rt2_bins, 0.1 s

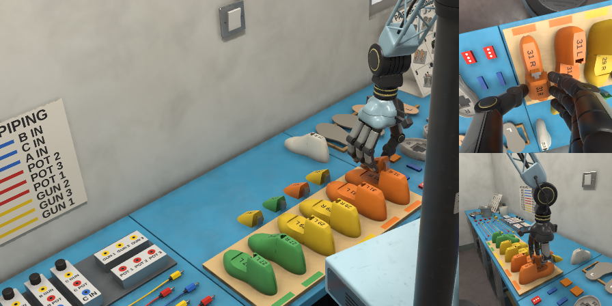R 620 -226 111, -1 10 -100, 2 100 10, 39, tips 0 -25 176, 30 31 181, 0 37 180, -30 44 178. Camera -557 700 1067, 78 -33 -53, -44 -89 -9

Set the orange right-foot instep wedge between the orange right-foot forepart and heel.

0 128 128 127 129 128 128 215 128 128 128 128 128 128 128 128 128 128 128 128
